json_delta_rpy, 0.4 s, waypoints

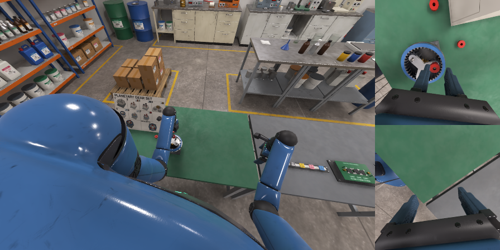R 561 -170 210, 6 6 -100, 100 -2 6, 94. L 450 383 138, 0 0 -100, 100 3 0, 36. Base. Camera 92 38 907, 50 31 -81, 53 -85 0

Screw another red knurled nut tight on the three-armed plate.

{"right": {"position": {"x": 0.3, "y": 0.2, "z": -0.1}}, "left": {"position": {"x": 18.5, "y": 16.5, "z": 9.1}, "rotation": {"roll": -0.1, "pitch": 0.2, "yaw": 30.9}, "grip": 0.54}, "base": {"forward": 0.1, "left": 0.0, "turn_left": 0.0}}
